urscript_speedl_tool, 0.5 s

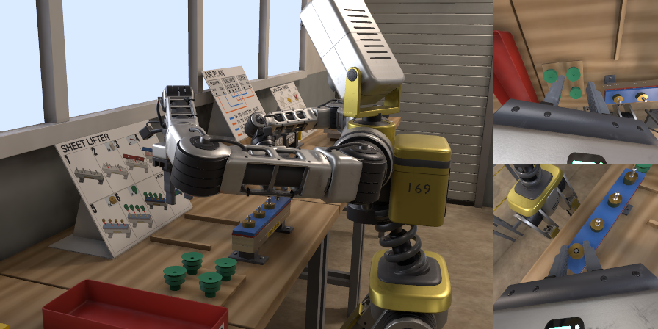R 92 406 1412, 28 71 -65, -91 -2 -41, 29. L -140 346 1122, 0 100 0, 63 0 77, 43. Base. Camera 526, 0 24 97, 100 -2 0

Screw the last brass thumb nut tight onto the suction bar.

speedl(in_tool([-0.018, -0.001, 0.017, 0.00, 0.00, 0.00]), a=5) # right
rq_move(217) # right
speedl(in_tool([0.000, 0.000, 0.000, 0.00, 0.00, 0.00]), a=5) # left
rq_move(156) # left
set_base([0.000, 0.000, 0.000])
